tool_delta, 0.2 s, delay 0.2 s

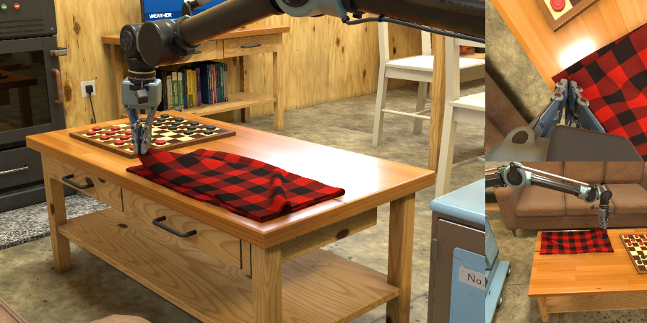R -256 381 1519, -9 99 9, 99 9 -7, 4. Camera 903, -1 27 96, 100 3 0

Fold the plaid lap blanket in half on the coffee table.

R504484536512510500514
